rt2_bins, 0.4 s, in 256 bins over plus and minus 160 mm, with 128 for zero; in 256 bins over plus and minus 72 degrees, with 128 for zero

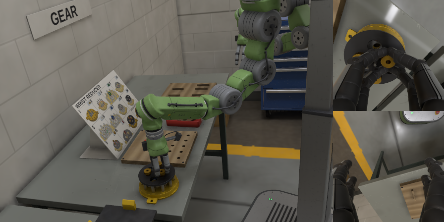R 377 -371 144, 0 0 -100, 0 100 0, 126, tips 18 -74 147, 18 74 147, -18 74 147, -18 -74 147. L 291 620 65, 0 0 -100, -75 66 0, 0, tips 19 3 146, 18 -8 146, -18 -5 146, -18 6 146. Base. Camera -330 1333 761, 55 -71 -44, -82 -56 -14

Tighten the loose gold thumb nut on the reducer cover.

0 128 128 128 128 128 128 0 128 128 128 128 128 128 128 128 128 128 128 128 129 128 128 128 128 40 255 128 128 128 128 128 128 128 128 128 128 128 128 128 128 128
